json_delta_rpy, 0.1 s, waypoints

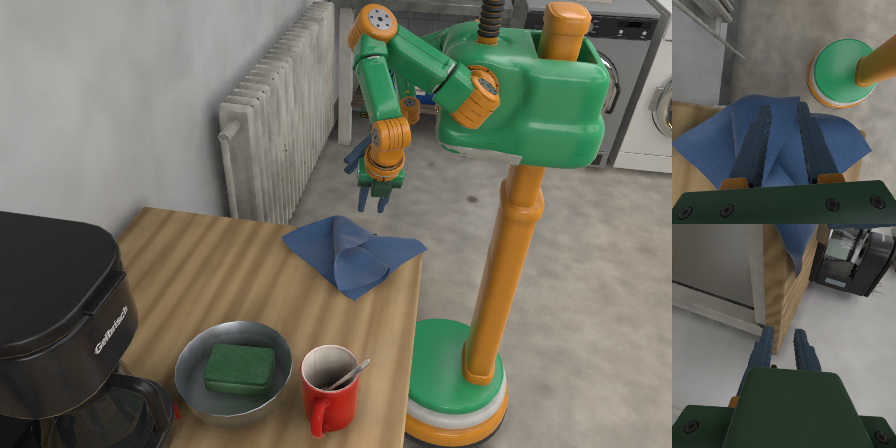R 313 71 907, 50 83 -25, -1 30 95, 22. L 239 238 914, 15 -38 -91, -97 -22 -7, 28. Camera 145 1094 1516, 15 -78 -60, -98 -20 1

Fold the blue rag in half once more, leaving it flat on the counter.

{"right": {"position": {"x": 0.0, "y": 0.4, "z": -0.1}, "rotation": {"roll": -0.6, "pitch": -0.3, "yaw": 0.0}}, "left": {"position": {"x": 3.9, "y": 27.7, "z": 23.4}, "rotation": {"roll": 5.0, "pitch": 0.1, "yaw": -10.0}}}
